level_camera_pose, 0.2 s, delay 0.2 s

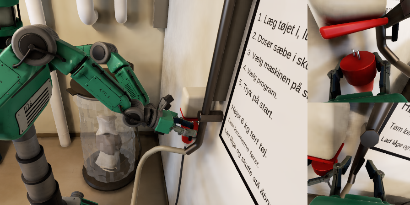R 158 475 591, 95 30 5, 8 -10 -99, 40. L 188 550 683, 87 0 -50, -50 0 -87, 69. Camera 1718, 3 53 85, 100 -5 0
R540619398595530505508490401040 L547638421587500450450500413069

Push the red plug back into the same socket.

R537618398595530506509490401040 L547637421587500450450500413060
